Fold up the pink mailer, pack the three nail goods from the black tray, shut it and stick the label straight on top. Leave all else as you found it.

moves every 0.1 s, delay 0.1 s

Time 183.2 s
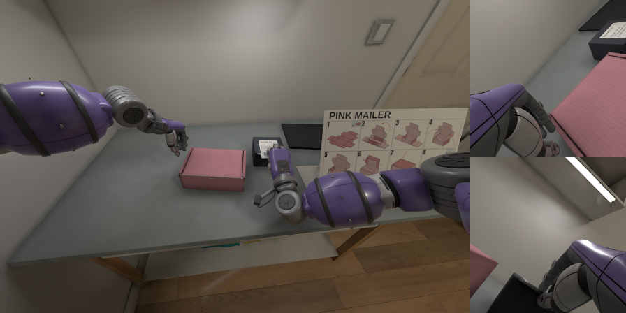C542 R534595358502555584501416555002t515539625i521556626m504557625r487554622e595551289 L454585356500600500466500406014t515468625i521439625m504439625r487438621e401526273 E491541

Rt502520493i499491497m500494498r500496498
Rt502516494i499491496m500493497r501495498
Ri499490496m501492497r501495498
hold
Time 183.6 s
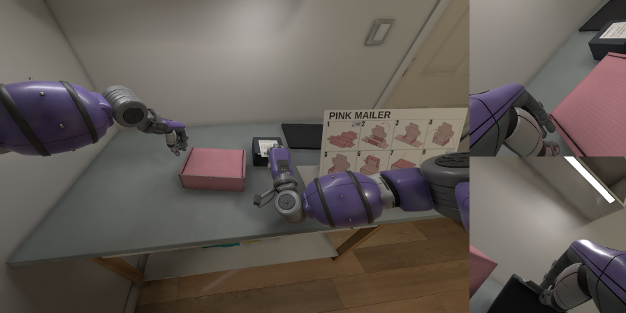C542 R534594358502554584501416554000t515543624i520555625m504556626r487554622e595551289 L454585356500600500466500406014t515468625i521439625m504439625r487438621e401526273 E491541

hold
R500491502
R500479503e505486500
R500467504496500501500e509477499
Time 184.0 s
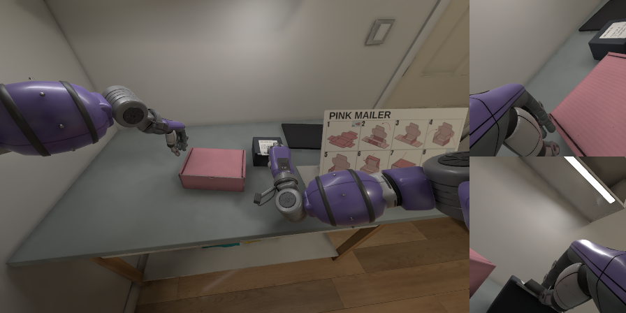C542 R534589359502555583501417555000t515544624i520554625m505554625r488550621e596548288 L454585356500600500466500406014t515468625i521439625m504439625r487438621e401526273 E491541

R500461504492500501500e512473496
R499458503489500500500e513472494
R497457502487500500500e508470496
R490462497488501500500e502473501
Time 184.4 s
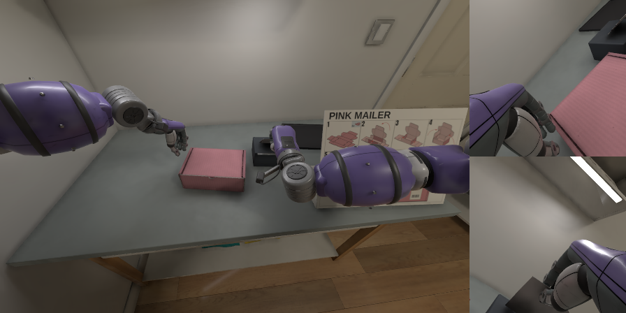C542 R533571360502568573502427568000t515544624i520554625m505554625r488550620e601536287 L454585356500600500466500406014t515468625i521439625m504439625r487438621e401526273 E491541

R481472490492501500500e492481508
R469482483496502500500e478491518
R461492478499504500500e465499526
R454499478503504500500e453507530
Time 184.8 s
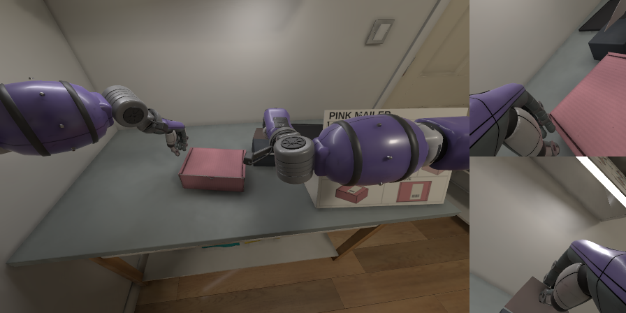C542 R519565352505572570505430571000t515544624i520554625m505554625r488550620e592531293 L454585356500600500466500406014t515468625i521439625m504439625r487438621e401526273 E491541

R450503482506503500500e445511529
R447506489510502499500e439513526
R445508495513501499500e435516520
R446508500515500499500e436518512
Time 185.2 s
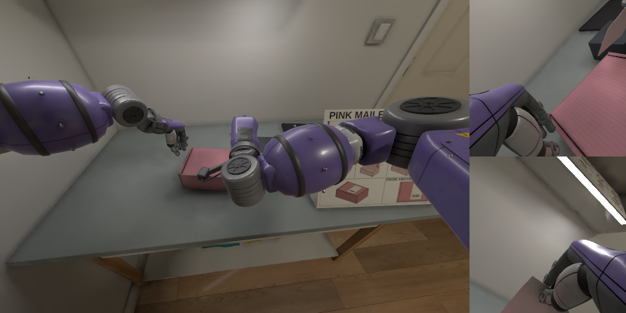C542 R500566348507562578506422562000t515544624i520554625m505554625r488550620e567536304 L454585356500600500466500406014t515468625i521439625m504439625r487438621e401526273 E491541

R448508501515500499500e440518506
R467506501510500499500t501513495m500494497e463511502
hold
R500500500
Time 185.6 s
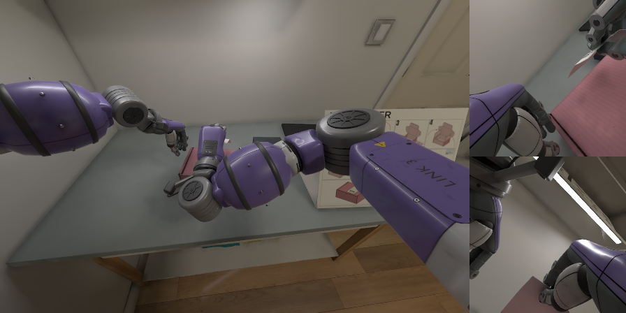C542 R485569349508550586504413550000t515544624i520554625m504554625r488550620e551541306 L454585356500600500466500406014t515468625i521439625m504439625r487438621e401526273 E491541

hold
R500501501500499500500
R500508504500498498500
R501516506499498497500
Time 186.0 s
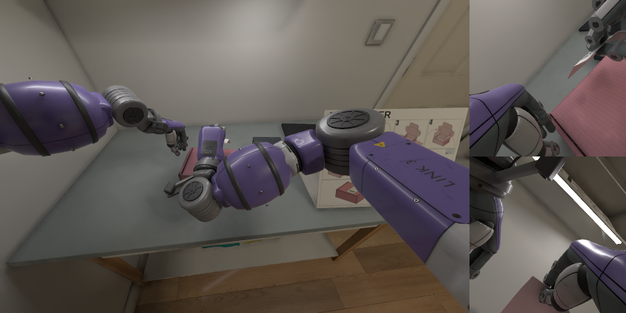C542 R485570350507550586503413550000t515544624i520554625m504554625r488550620e551542306 L454585356500600500466500406014t515468625i521439625m504439625r487438621e401526273 E491541

R500519503499498497500
R500518498500498497500
R499517492e495507499
R499517488e494507499
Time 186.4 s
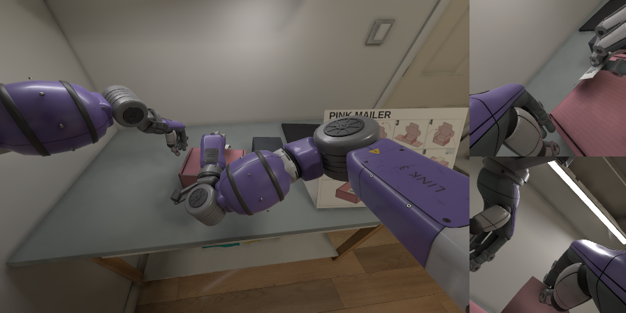C542 R485578349507550586498413550000t515544624i520554625m504554625r488550620e551545306 L454585356500600500466500406014t515468625i521439625m504439625r487438621e401526273 E491541

R498516487m500493496e494511498
R499517488e498518496
R500518490e501523494
R500518492e502524493
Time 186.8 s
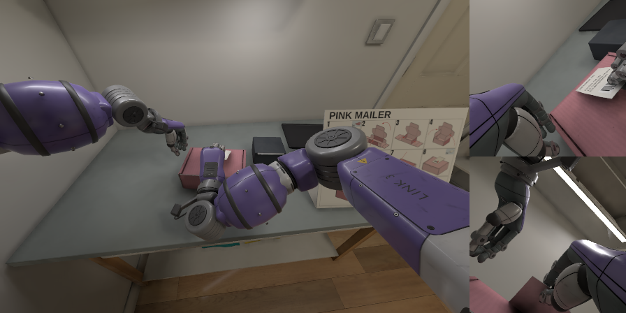C542 R485585344507550586498414550000t515544624i520554625m504553625r488550620e549553304 L454585356500600500466500406014t515468625i521439625m504439625r487438621e401526273 E491541

R500511495e501515495
hold
R500500500
hold
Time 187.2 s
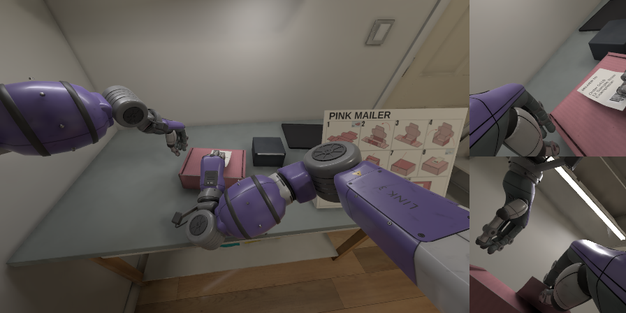C542 R485588343507550586498413550000t515544624i520554625m504553625r488550620e550557303 L454585356500600500466500406014t515468625i521439625m504439625r487438621e401526273 E491541

Rt500512495 L504500501500501501500
L523500504498505502500
L544499508496510502500e531496524
L555500510495513502500
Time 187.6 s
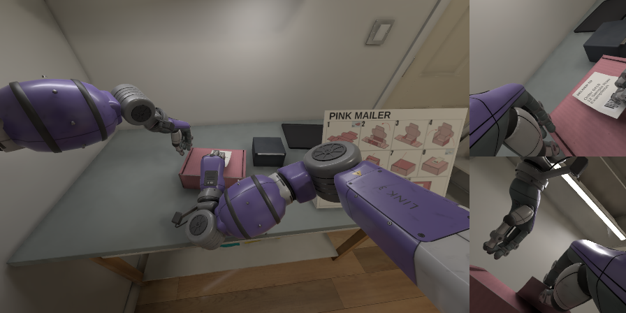C542 R485588343507550586498413550000t515543624i520554625m504553625r488550620e550557303 L463585357498600497459496409014t515468625i521439625m504439625r487438621e408526279 E491541

L554499510495513503500
L547503508495511502500
L539505507497509502500
L525511504498505501500
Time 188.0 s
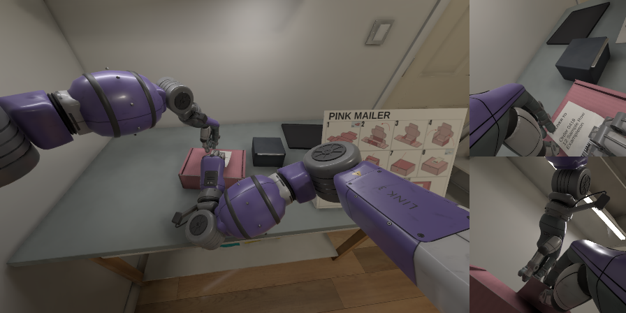C542 R485588343507550586498414550000t515543624i520554625m504553625r488550620e549557303 L483586361494599490445488417014t515468625i521439625m504439625r487438621e426528288 E491541

L512515502499502500500
L504519501500501500500e505508502
L501518501e502505500
L499512500
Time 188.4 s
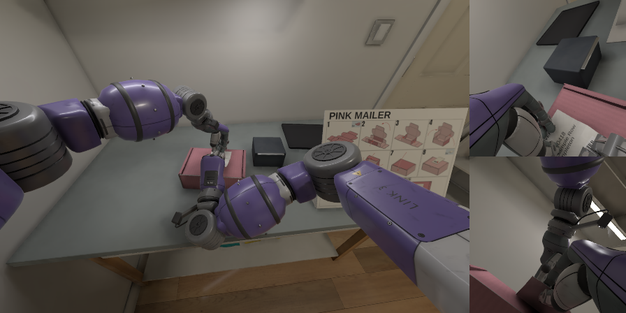C542 R485588343507550586498413550000t515543624i520554625m504553625r488550620e550557303 L487592362494599491443489419011t515468625i521442624m504441624r487438621e429531290 E491541

Lm500498501
Li500495502
Li500494502m500497502
Rt500509497i500493497m501495497 Lm500496502
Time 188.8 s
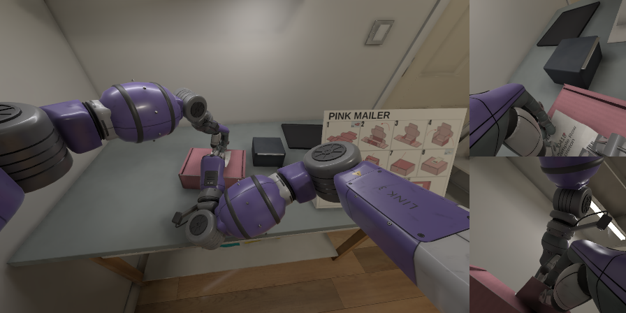C542 R485588343507550586498413550000t515543624i520554625m504553625r488550620e549557303 L487592362494599491443489419011t515468625i521443624m504441624r487438621e429531290 E491541

Rt500503499i500498499m500498499 Li500493502
Rt500499500i500501500m500501500r500501500 L498509499i500492503m500495503
Rt500499500i500502500m500502500r500502500 Li500491503
Rt500498500i500502500m500502500r500503500
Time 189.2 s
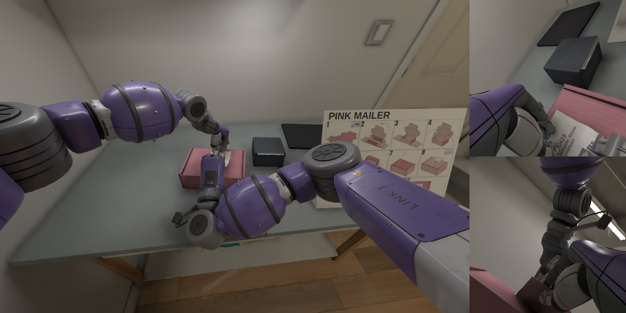C542 R485588343507550586498413550000t515542624i520555625m504554625r488551620e549557303 L487592362494599491443489419011t515468625i521442624m504441624r487438621e429531290 E491541

Rt500498500i500503500m500503500r500503500 Li500490503m500494503
Rt500493500i500506500m500506500r500508500 Li500489503
Rt500491500r500508501 Li500488503m501493503
Rt500490500i501503501r500507501
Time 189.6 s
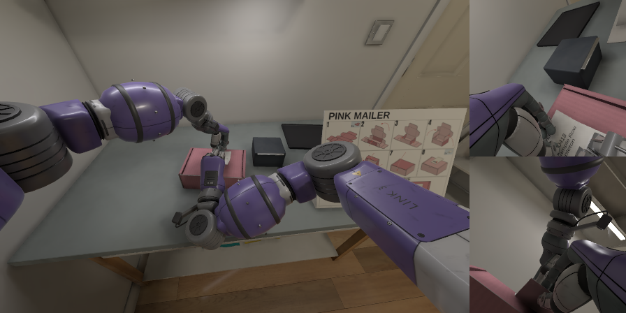C542 R485588343507550586498413550010t515536624i520561625m504560625r488558620e550557303 L487592362494599491443489419012t515468625i521442625m504440625r487438621e429531290 E491541

Rt499493500 Li501487503
Rm500501501r500502501 Li501486503m500493503
hold
Re503507498 Li501485503m499492503
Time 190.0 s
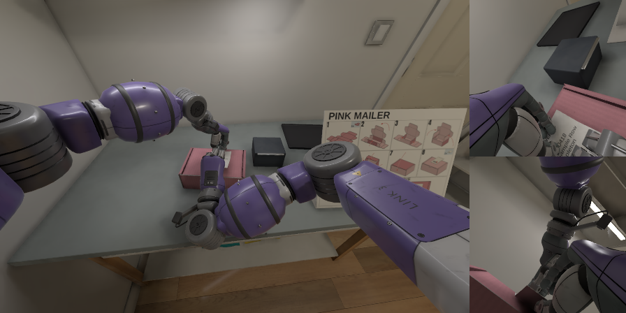C542 R485588343507550586498413550018t515529624i521561626m504562625r488562622e550557303 L487592362494599491443489419012t515468625i521442625m505440625r487438621e429531290 E491541

R500501500t499500500
R500502499t499501500e504509497 Li501484503
R500501496t499502500e503508497
R500501492t499503500e502509497 Li501483503
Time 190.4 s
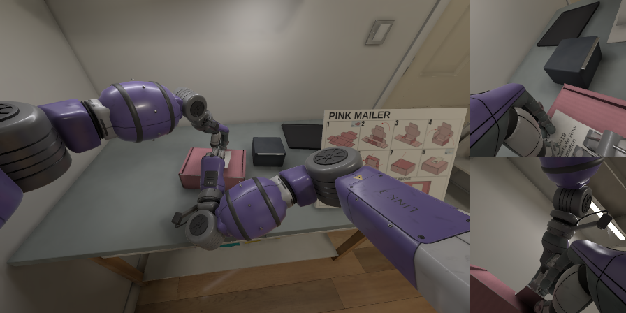C542 R485588342508550586498413550018t516529625i521561626m504562626r488562622e551560302 L487592362494599491443489419012t515468625i521441625m504439625r487438621e429531290 E491541

R499500488t498503499e500509496 Li501483502m499492503
R499499485499499500500t499500499i500503500m500502500r500503500e502509496 Li501482502
R504495481495498501500t500493499i500508500m500508500r500508500e511508496
R512491482491496502500t500487500i500514500m500513500r500510500e525507495 Li500486503
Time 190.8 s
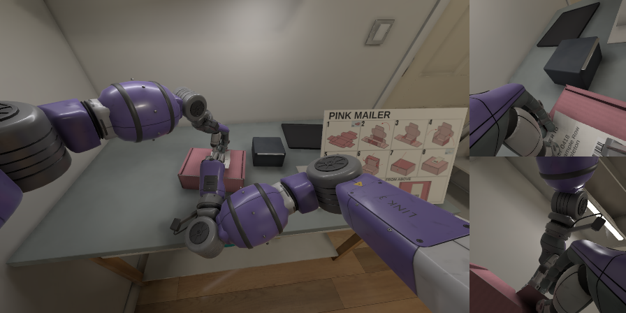C542 R485587337506552585498415552020t514529624i521564626m504564626r488565622e553563300 L487591362494599491443489419016t515468625i521436625m504437625r487438621e429531290 E491541

R522489489486494502500t501483500i500517500m500517500r500515500e540504493
R528488494484494502500t501484500i500517500m500516500r500517500e548497492 Li500489503
R527489497483494503500m500511500 Lm500495503
R524491501482495505500t500494500 Li500489503
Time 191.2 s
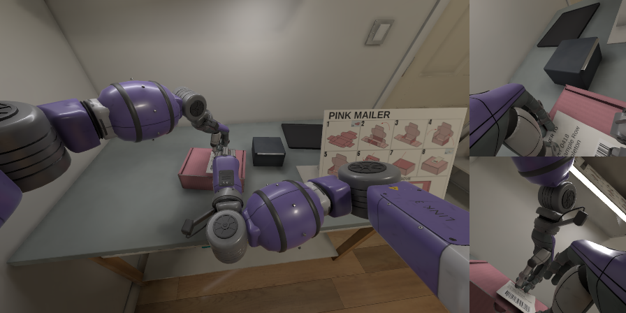C542 R495583332497570572496428570058t515511624i521584626m504583626r488583622e571563297 L487592362494599491443490419016t515468625i521436626m504437626r487438621e429531290 E491541

R519495507482498507500 Li500490502m500496502
R515500512483500508500
R512503515483501508500 Li500490502m500496502
R511505516483502508500e518488496 Li500491502m500497502
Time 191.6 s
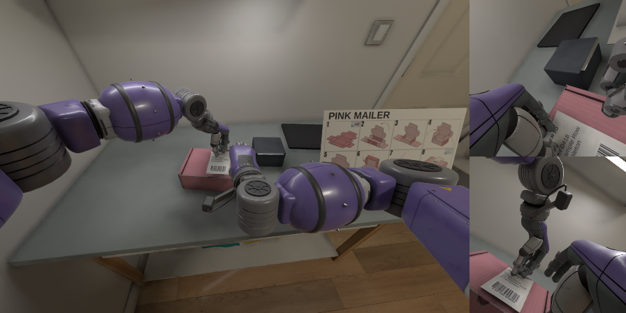C542 R502583335487585551502448586062t515508624i521585626m504585626r488585622e583558294 L487591362494599491443490419016t515468625i521437626m504437626r487438621e429531290 E491541

R510505517483502509500
R510506518482502509500
R510506518482502509500 Li500491501m500497501
R510506518482502509500 Li501492502
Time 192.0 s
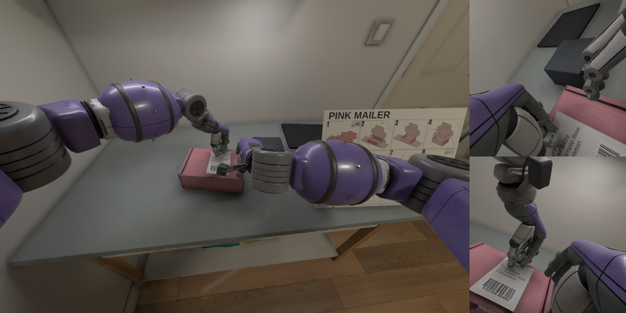C542 R506585341477593529510473596062t515508624i521585626m504585626r488585622e589554292 L487591362494599491443490419015t515468625i521437626m504438626r487438621e429531290 E491541

R511507518482502509500
R511507517483503509500 Lm500497501
R509510514486502507500
R506514511490501505500 Lm500498501
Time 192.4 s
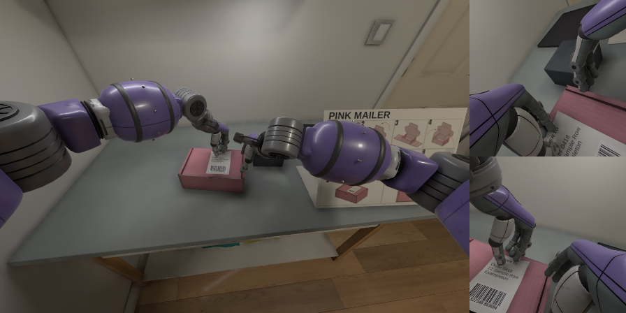C542 R510589347465593505515500599062t515508624i521586626m504585626r488585622e593553290 L487591362494599491443490419015t515468625i521438626m504437626r487438621e429531290 E491541

R503517507494501503500 Li500492501
R501517503 Li500493501
R500511501 Lm500499500
hold
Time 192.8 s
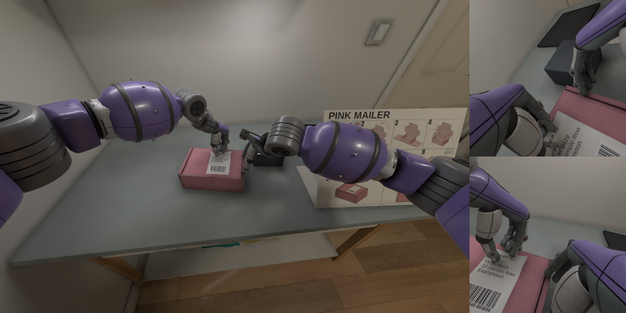C541 R510592348462593503515503599062t516508624i522585626m504585626r488585622e593554289 L487591362494599492443490419016t515468625i521437626m504437626r487438621e429531290 E491541

Li500494501
Ri499501500
L499511498i500495501m500500501
Ri498501500 L507509495
L515507490498501501500m500500501
L514506482i501495502m500500501
